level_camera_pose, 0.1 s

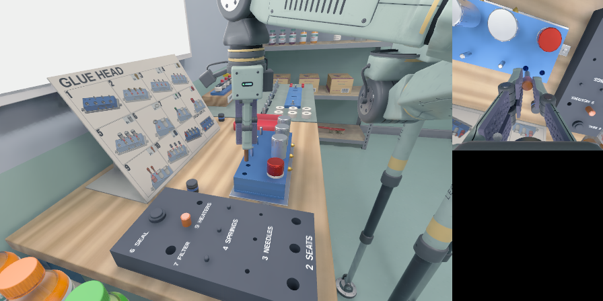R 32 197 404, -1 100 0, -4 -1 -100, 14. Base. Camera 277, -3 48 88, 100 6 0
R508549351499600500496499400014 B500500500

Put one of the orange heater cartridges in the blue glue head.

R509551352500600500496500400007
